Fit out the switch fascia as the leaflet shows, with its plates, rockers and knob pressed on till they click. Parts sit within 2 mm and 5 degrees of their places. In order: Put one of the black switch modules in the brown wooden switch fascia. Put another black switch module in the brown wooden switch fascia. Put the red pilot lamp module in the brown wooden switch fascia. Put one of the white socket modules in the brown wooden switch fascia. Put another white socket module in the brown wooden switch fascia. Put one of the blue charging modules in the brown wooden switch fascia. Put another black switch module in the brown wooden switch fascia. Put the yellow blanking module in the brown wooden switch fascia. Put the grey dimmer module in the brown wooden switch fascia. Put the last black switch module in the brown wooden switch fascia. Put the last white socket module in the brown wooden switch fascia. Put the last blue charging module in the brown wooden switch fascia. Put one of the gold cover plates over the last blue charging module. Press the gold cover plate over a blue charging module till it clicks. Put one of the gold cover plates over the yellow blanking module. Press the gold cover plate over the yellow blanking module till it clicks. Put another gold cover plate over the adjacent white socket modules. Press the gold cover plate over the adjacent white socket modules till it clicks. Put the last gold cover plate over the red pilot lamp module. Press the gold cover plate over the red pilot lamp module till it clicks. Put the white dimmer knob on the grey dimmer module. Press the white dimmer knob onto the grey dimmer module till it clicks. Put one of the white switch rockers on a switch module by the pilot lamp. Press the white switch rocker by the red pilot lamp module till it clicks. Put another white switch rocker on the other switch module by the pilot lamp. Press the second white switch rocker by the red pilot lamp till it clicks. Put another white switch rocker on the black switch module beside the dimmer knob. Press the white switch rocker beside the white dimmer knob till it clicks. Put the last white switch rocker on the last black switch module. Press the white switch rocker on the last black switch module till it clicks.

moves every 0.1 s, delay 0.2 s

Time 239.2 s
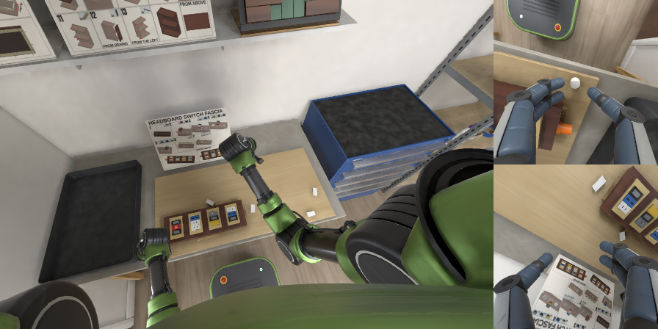C559 R501682364496599512436507424070t500456645i512543647m488543646e538653276 L404738277503600501408503461034t500526646i512475647m488475646e453653210 E486559

R579481496503524499500
R579481491503524499500
R578481486503523499500
R577481480503522498500
R576480475503521498500
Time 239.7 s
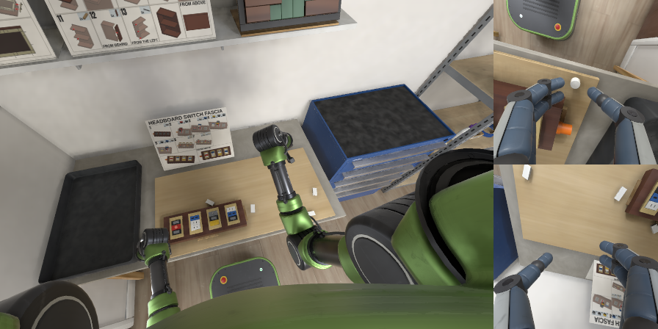C559 R534674365501598517413510451070t500456645i512543647m488543646e545655272 L404738277503600501408503461034t500526646i512475647m488475646e452653210 E486559

R574480470503520498500
R571479466502519498500
R568479461502518498500
R564479457502517498500
R557481457501515498500
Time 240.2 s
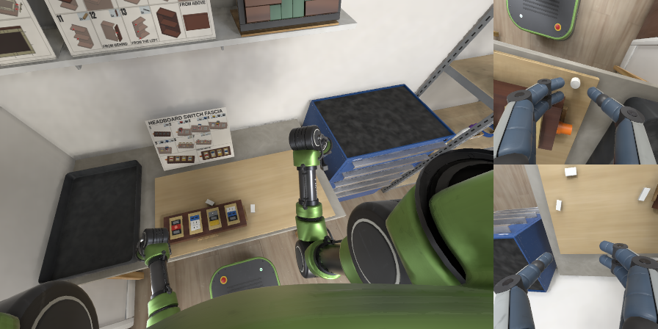C559 R566666355508598520403512480070t500456645i512543647m488543646e549655265 L403738277503600501408503461034t500526646i512475647m488475646e452653210 E486559

R547483459501512498500
R535486467500508498500
R524490476500505498500
R514494486
hold
